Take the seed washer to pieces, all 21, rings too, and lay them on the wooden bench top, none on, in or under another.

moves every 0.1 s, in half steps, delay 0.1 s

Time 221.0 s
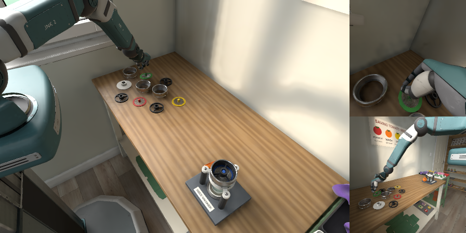C546 R457657497476594522566500575000t517541623i517554624m507544565e436541408

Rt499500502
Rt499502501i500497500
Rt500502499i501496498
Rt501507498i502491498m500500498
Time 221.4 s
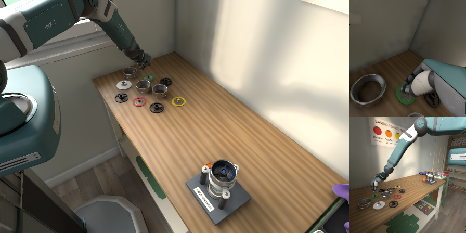C546 R457657498476595522566500575000t515540625i516554626m506543574e435542408

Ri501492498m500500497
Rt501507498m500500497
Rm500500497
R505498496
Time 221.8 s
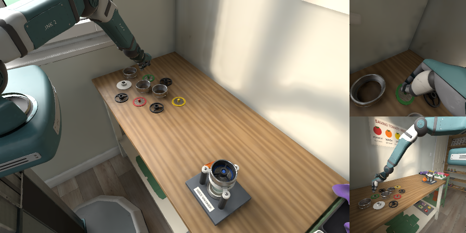C546 R457657498476594522566500575000t515541625i517552626m506543572e435542408

R511496488500502500500t500500499i500500499m501500500
R521494475500504500500t500491500i499510500m500500503
R534492462500508500500t500486500i499515500m500500504
R547488448500510500500
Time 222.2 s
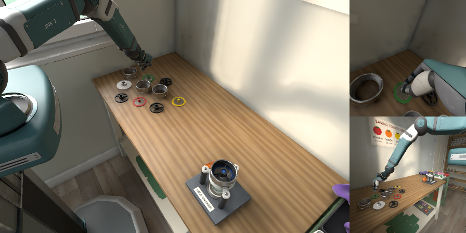C546 R460656494476595522568500573000t515537624i516556625m506543572e438538406

R557486437500512500500i499508500
R563484430500514500500t500497500
R567484427500516500500
R568482430500516500500
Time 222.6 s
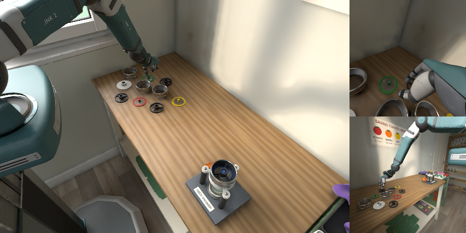C546 R470654483478594525574499568013t515527624i515567625m506543574e443532403

R569484433498516499500
R569484431497516501500
R569486428497516501500
R567486427500516500500
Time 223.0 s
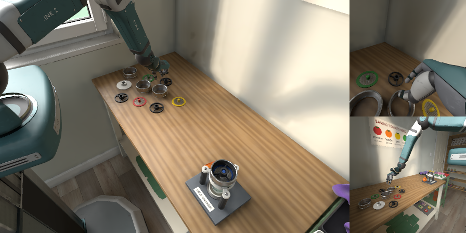C546 R484650469481594527581500559014t515527624i515567625m506543574e451525397

R566484429500518500500
R568482430500518500500
R569480431500518500500
R569482428498518499500
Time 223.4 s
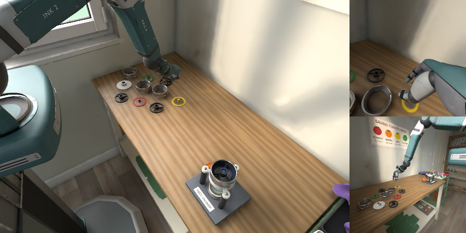C546 R497647454484594529588500548014t515527624i515567625m506543574e458520390

R567482427498518499500
R564482423500518500500
R560480419500518500500
R551482414498518499500
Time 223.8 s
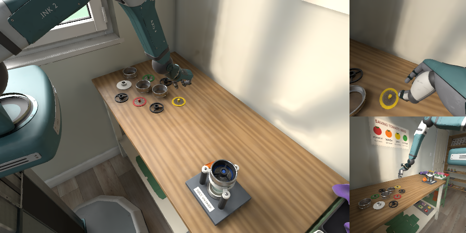C546 R511643439488594531593499536014t515527624i515567625m506543574e464515382

R544484410498518499500
R540484410500518500500
R538482409500518500500
R534480407499518502500
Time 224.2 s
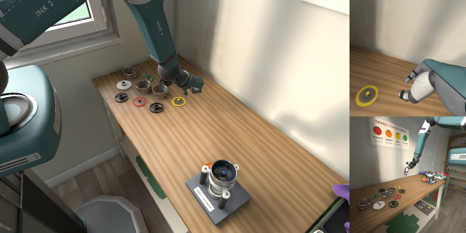C546 R520639422493594532597499524014t515527624i515567625m506543574e469510373

R534480407500518500500
R536482408500518500500
R536480408500520500500
R537480406499520502500
